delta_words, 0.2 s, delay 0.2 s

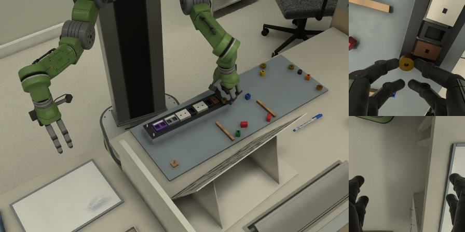R -421 1037 868, 0 100 0, 60 0 -80, 126, tips 18 -74 147, 18 74 147, -18 74 147, -18 -74 147. L 179 1062 1061, 10 99 10, -72 0 70, 19, tips 19 17 146, 18 -18 146, -18 -10 145, -18 10 145. Base. Camera 1129, -1 74 67, 100 2 0

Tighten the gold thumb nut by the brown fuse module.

R right 0i500500500m500500500r500500500 L right 5 near 14 cw 51 close 17t499488496i500520493m500516494r500484493 B500500500
